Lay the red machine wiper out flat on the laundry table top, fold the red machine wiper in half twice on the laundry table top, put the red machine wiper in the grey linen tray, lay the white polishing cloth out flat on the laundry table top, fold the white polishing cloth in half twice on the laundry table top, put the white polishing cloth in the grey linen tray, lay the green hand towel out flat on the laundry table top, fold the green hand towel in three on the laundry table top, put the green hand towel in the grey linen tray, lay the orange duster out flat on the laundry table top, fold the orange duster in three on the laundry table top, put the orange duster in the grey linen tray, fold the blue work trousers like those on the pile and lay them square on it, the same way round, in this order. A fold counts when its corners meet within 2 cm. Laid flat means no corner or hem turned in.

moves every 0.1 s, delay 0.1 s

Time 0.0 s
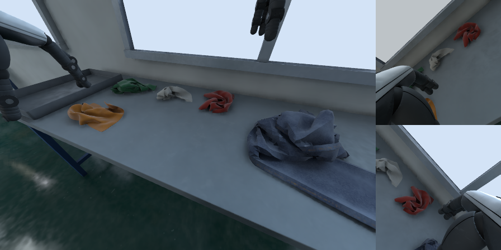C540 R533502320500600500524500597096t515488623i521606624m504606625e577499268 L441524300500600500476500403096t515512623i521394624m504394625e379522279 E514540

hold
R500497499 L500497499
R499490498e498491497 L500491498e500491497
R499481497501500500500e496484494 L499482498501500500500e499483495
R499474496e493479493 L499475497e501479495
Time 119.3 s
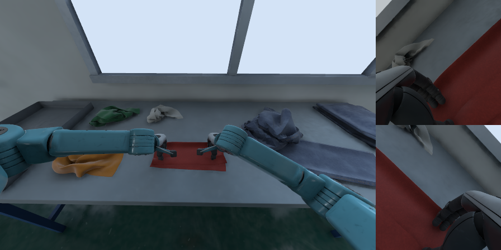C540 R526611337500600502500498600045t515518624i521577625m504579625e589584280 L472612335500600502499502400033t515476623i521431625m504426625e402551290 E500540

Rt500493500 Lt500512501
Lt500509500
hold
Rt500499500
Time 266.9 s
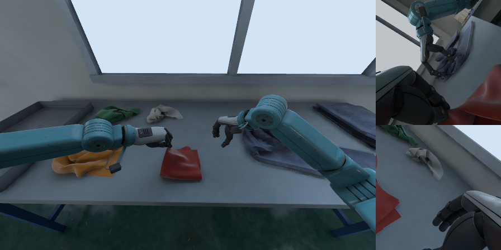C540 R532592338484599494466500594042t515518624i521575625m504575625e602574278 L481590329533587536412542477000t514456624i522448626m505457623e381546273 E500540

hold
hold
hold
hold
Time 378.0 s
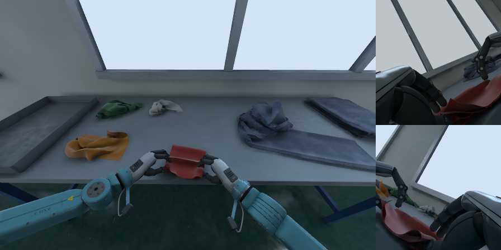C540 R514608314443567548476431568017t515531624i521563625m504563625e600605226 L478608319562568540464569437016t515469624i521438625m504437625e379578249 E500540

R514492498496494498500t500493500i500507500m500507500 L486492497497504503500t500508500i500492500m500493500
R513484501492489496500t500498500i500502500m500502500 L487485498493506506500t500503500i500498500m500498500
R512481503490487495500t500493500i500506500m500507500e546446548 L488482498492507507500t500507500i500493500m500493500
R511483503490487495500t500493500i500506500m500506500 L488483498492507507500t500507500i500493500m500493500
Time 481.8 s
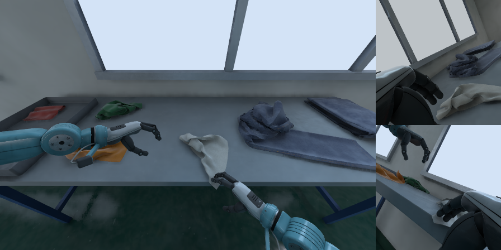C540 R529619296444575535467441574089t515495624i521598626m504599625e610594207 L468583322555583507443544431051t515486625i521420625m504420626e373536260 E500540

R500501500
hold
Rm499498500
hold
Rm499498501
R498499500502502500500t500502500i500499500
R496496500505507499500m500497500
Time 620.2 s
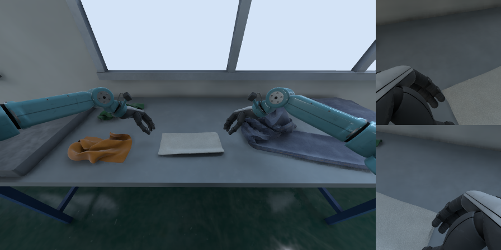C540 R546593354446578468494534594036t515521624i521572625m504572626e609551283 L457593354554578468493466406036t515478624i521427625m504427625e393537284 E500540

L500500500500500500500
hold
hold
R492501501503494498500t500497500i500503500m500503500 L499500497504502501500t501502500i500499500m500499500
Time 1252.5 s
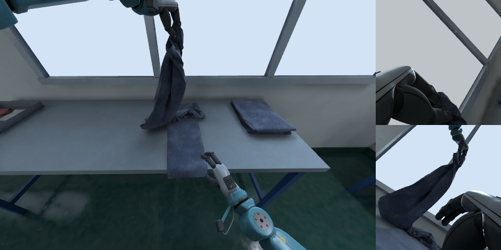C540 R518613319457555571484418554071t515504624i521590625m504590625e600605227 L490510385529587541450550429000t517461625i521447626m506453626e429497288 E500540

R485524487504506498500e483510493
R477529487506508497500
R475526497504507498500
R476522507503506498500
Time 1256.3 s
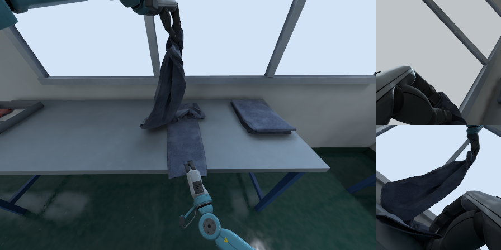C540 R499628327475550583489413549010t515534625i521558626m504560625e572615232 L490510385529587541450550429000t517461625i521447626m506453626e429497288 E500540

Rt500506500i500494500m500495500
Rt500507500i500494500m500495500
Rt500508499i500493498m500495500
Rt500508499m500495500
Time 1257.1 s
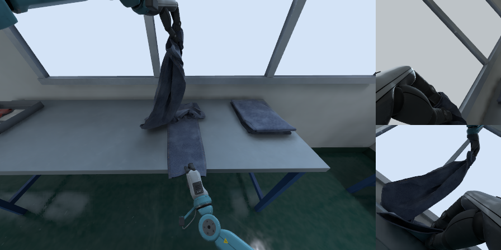C540 R499629326475550583489413549000t515538626i522551626m504549627e572615232 L490510385529587541450550429000t517461625i521447626m506453626e429497288 E500540

hold
Ri495488495
R503491503499499500500
R507473508497496500500
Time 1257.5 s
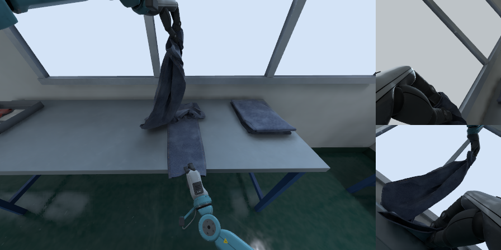C540 R500628327475550583489414549000t515539626i523550626m504550626e572615231 L490510385529587541450550429000t517461625i521447626m506453626e429497288 E500540

R510459513496494499500
R510454515497493499500i497487495e517495514
R510453515497493500500t502523492e528489532
R512454515496492500500t502524492m500493496e536483542
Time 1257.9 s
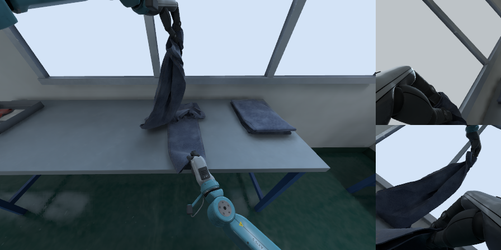C540 R504610333468555577484416552000t514539626i523551626m504550626e580613237 L490510385529587541450550429000t517461625i521447626m506453626e429497288 E500540

R512454514496493499500i497486494e535477546 L499499498500499500500
R511453514495496499500t502525491m500492496e530474547 L497499493501498499500
R510452514495497499500m501492496e523471546 L495498490501498498500e485492491
R509452512495497498500t503526491e519469543 L494499489501498498500e485493491
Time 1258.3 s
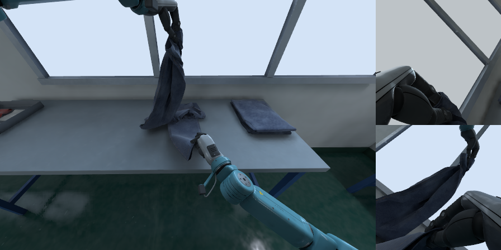C540 R508593338464559572479420556000t514540626i526549625m503550626e590605252 L489510384529586542452551429000t517461625i521447626m506453626e428496287 E500540

R509452513495498498500i493487494e516466540 L495499490501498498500e487492490
R509452513495498499500t503528490i493486494 L496499490501497498500e490490489
R509452513495498499500t504530488i495482492m501490495 L496499489501497498500
R509452513494497498500t505533486i500478490m501489494 L495499489501498498500
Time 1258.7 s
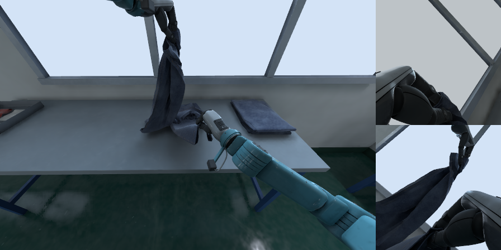C540 R511573343463565566475424560000t512540626i519551626m504550626e597592269 L487510380530584545456554428000t517461625i521447626m506453626e422492283 E500540

R508452513494497498500t506536484i499477489m501488493 L495499490501498498500
R509452513495498499500t505537484 L495499490501497498500e493491489
R508453511496498499500 L495500490500497498500
R506453509496499498500 L495501489500497499500
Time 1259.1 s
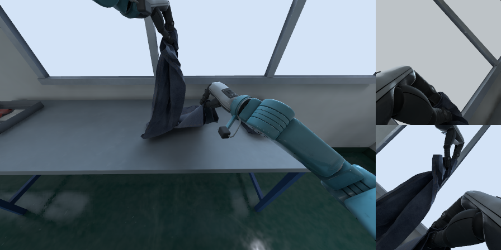C540 R515553349463571560471430565000t514540626i522550626m506551627e599576281 L485510376530583547461556427000t517461625i521447626m506453626e419488277 E500540

R504454507495500498500 L496502490501497499500
R504453506495500498500 L497502490501497499500e504486485
R505453506496500498500 L497502490501497500500e506487485
R505454506496500499500 L496502490501497500500e509486484
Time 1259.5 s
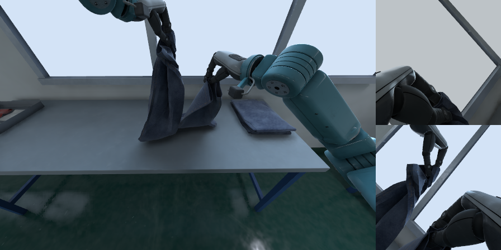C540 R517534352465576554469435570000t514540626i522550626m506551627e597560290 L483511372530582549465557426000t517461625i521447626m506453626e420483271 E500540

R504454505496500499500 L496503490501497499500e507488485
R504453504496500498500 L496503490500497499500e500493489
R502463503497500498500 L496503492500497499500e497497493
R501481501 Le497499497
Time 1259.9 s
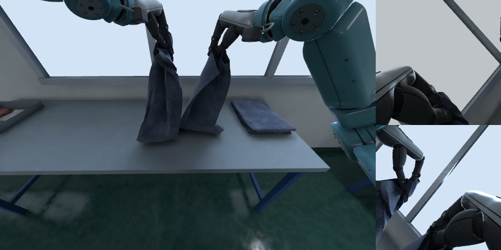C540 R519516354466580550467441573000t514540626i522550626m506551627e593545295 L481512368528581551469558425000t517461625i521447626m506453626e422478265 E500540

hold
hold
hold
hold
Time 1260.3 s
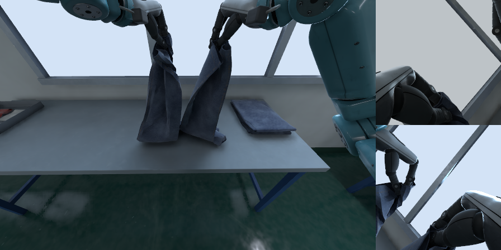C540 R519513354467580549467441574000t514540626i522550626m506551627e592541296 L481513367528581552470558425000t517461625i521447626m506453626e421478265 E500540

hold
hold
hold
B503500500
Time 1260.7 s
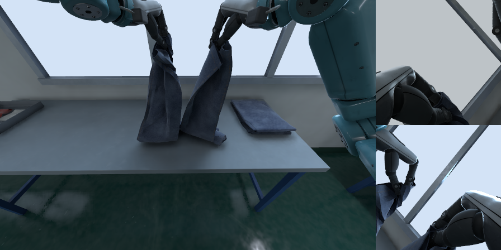C540 R519513354467580549467441574000t514540626i522550626m506551627e592541296 L481513367528581552470558425000t517461625i521447626m506453626e421478265 E500540

B513500500
B528501500
B542501500
B552501500
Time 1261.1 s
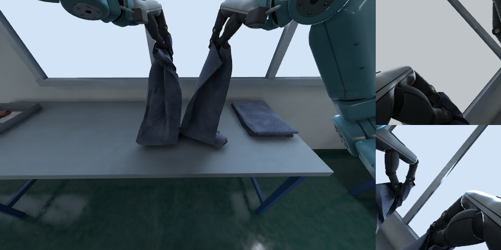C540 R519513354467580550467441574000t514540626i522550626m506551627e592541294 L481512368528581552470559425000t517461625i521447626m506453626e421478263 E500540

B556501500
B554501500
B548500501
B537500501
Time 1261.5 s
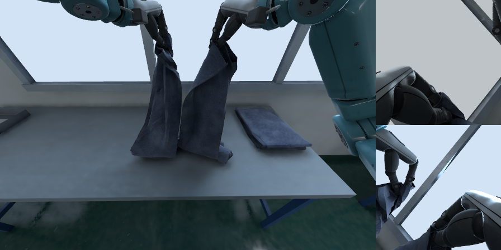C540 R519513354467581549467441574000t514540626i522550626m506551627e592541295 L481513367528581552470558425000t517461625i521447626m506453626e421478264 E500540

B523500500
B509500500
hold
hold
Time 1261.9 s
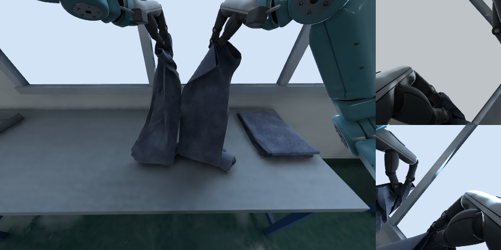C540 R519513354467580549467441574000t514540626i522550626m506551627e592541296 L481513367528581552470558425000t517461625i521447626m506453626e421478264 E500540

hold
hold
L500500500
hold
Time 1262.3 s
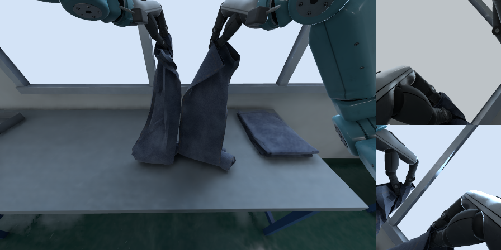C540 R519513354467580549467441574000t514540626i522550626m506551627e592541296 L481513367528581552470558425000t517461625i521447626m506453626e421478264 E500540

hold
hold
R500500500
hold
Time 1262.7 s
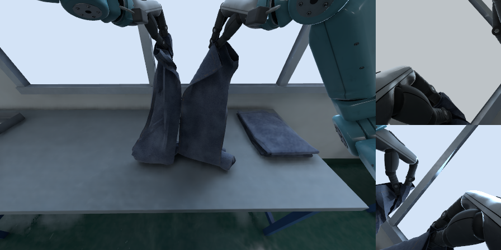C540 R519513354467580549467441574000t514540626i522550626m506551627e592541296 L481513367528581552470558425000t517461625i521447626m506453626e421478265 E500540

hold
hold
R500498500 L500498500e498500501
R500495499 L500495499e493501503
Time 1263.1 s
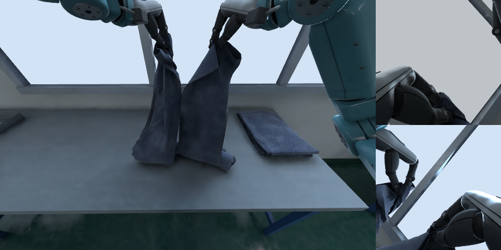C540 R519513354467580549467441574000t514540626i522550626m506551627e592541296 L481513367528581552470558425000t517461625i521447626m506453626e421478265 E500540

R500491499e497494499 L500491499e489500504
R500488499e496492498 L500487499e489498505
R500485499e496488497 L500484499e490495504
R500482499e497484496 L500482499e491492504
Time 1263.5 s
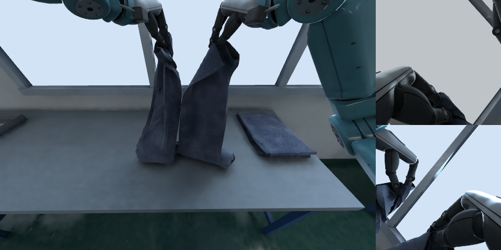C540 R519513356467580549467441574000t514540626i522550626m506551627e590541297 L481512369528581552470558425000t517461625i521447626m506453626e417481268 E500540

R500478499501500500500e497480495 L500479499e491490504
R500475499e497478495 L500475499501500500500e492489504
R500473499e495476496 L500473499e493489504
R500472499e495475497 L500472500e495488504
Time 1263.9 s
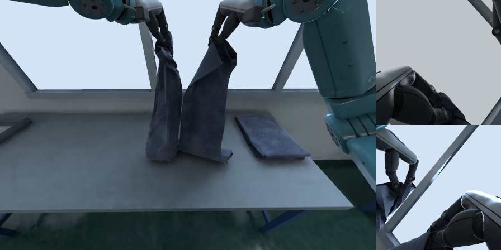C540 R519512358467580550467441573000t514540626i522550626m506551627e589543298 L481511371528581552470559425000t517461625i521447626m506453626e414486272 E500540

R500474499e496476496 L500474500e496487503
R500477500e497478496 L500478500e497486502
R500479500e498479496 L500479500e498486502
R501479500e498479496 L500479500e498486502
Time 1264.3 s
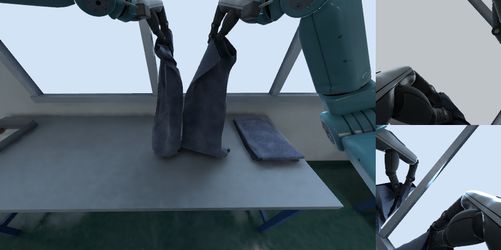C540 R519511361467580550467441573000t514540626i522550626m506551627e588542300 L481510374528581552470559425000t517461625i522447626m506453626e412490277 E500540

R501479500e498479496 L500478499e498485501
R500477499e498478496 L500477499e499485501
R500478499e498479497 L500478500e499486502
R500480500e498480497 L500480500e499486502
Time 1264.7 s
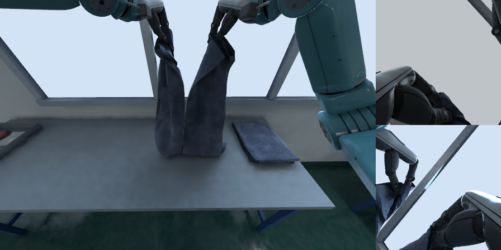C540 R519511364467580550467441573000t514540626i522550626m506551627e587542300 L481510377528581552470559425000t517461625i521447626m506453626e412493280 E500540

R500481500e498481497 L499481500e499485501
R500480500e498480497 L500480500e499485501
R500477499e498478497 L500477500e500485502
R500477499e498478498 L500477500e500485502
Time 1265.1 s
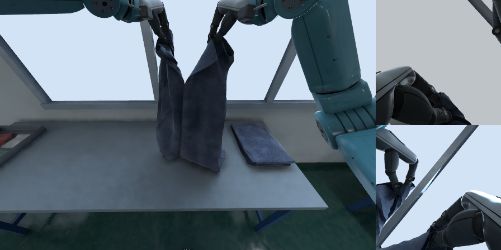C540 R519511366467580550467441573000t514540626i522550626m506551627e586543301 L481511379528581552470559425000t517461625i522447626m506453626e411495282 E500540

R500479500e498479498 L500479500e500485501
R500482500e498481498 L501482499e499485501
R500480500e498480498 L500479500e499485502
R500478500e498479498 L500478500e499484502
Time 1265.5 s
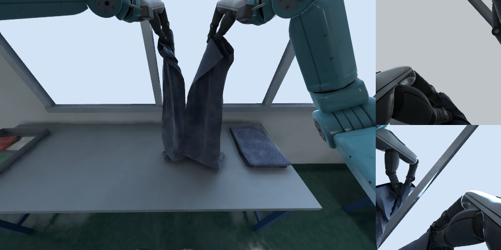C540 R519512368467580550467441573000t514540626i522550626m506551627e585542302 L481511381528581552470559425000t517461625i522447626m506453626e411497285 E500540

R500477500e498477498 L500477500e500483502
R500478500e498478498 L500478499e500483501
R501479500e498479499 L500479499e500484501
R500479499e498480499 L500480500e500486502
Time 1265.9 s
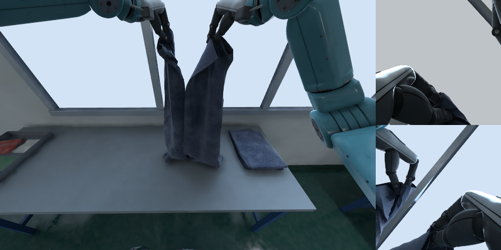C540 R519512369467580550467441573000t514540626i522550626m506551627e584542302 L481511382528581552470559425000t517461625i522447626m506453626e411499287 E500540

R500479499e498480499 L500480500e500486502
R500482500e499481499 L500481500e500486502
R500482500e499482499 L500482500e499486502
R500480500e498480499 L500479500e500484502
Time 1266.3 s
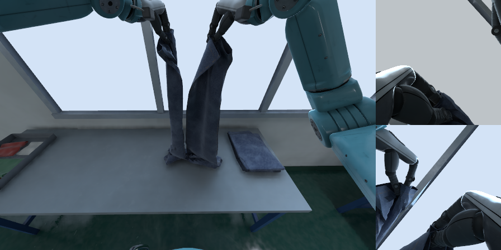C540 R519512370467580550467441573000t514540626i522550626m506551627e584542303 L481511383528581552470559425000t517461625i522447626m506453626e411502289 E500540

R500478499e498478499 L500478499e500484502
R500479499e498480499 L500478499e500485502
R500479499e498480500 L499480500e500486502
R500481500e498481500 L499481500e500486502
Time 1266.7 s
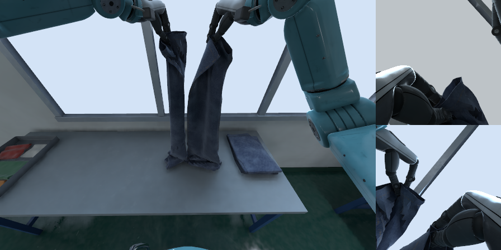C540 R519512371467580550467441573000t514540626i522550626m506551627e583543303 L481511384528581552470559425000t517461625i522447626m506453626e411504290 E500540

R500482500e499482499 L500482499e499486502
R500481500e499481500 L500480499e500486503
R500480499500500500500e498481500 L500480499e500486503
R501479499e498480500 L500480500499500500500e500486503
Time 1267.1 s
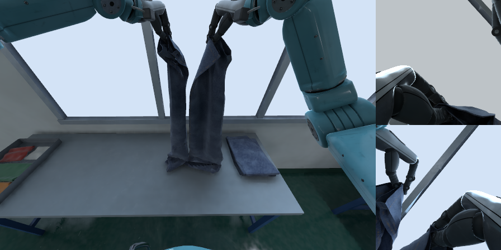C540 R519512371467580550467441573000t514540626i522550626m506551627e583544303 L481511384528581552470559425000t517461625i522447626m506453626e411507291 E500540

R501478499e498479500 L500478500e500485503
R500477499e499478500 L500477499e500485503
R499478499e498479500 L500478499e500487503
R500480499e498481500 L500480499e500488504
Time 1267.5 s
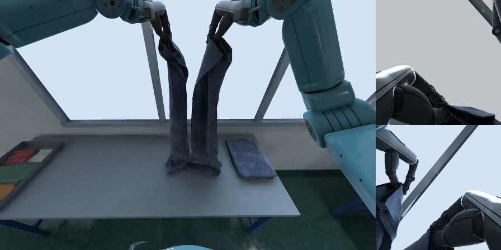C540 R519512372467580550467441574000t514540626i522550626m506551627e582544303 L481512385528581551470558425000t517461625i522447626m506453626e411510293 E500540

R500483500e499483500 L500483500e499489504
R500486500e500486500 L500485500e498490503
R500489499e499490500 L500489499e499496503
R500492499e498494500 L500493499e500502504
